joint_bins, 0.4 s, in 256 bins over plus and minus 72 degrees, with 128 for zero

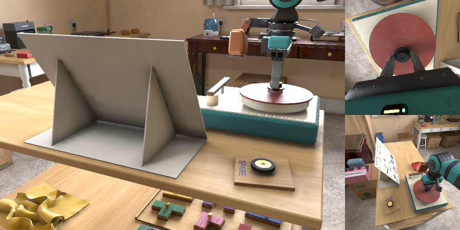R joints -1 -5 107 0 78 7, 600 11 124, 0 0 -100, 10 100 0, 42. Camera 604 861 341, 30 -88 -36, -95 -32 -2

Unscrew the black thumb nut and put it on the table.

128 128 128 128 128 210 97
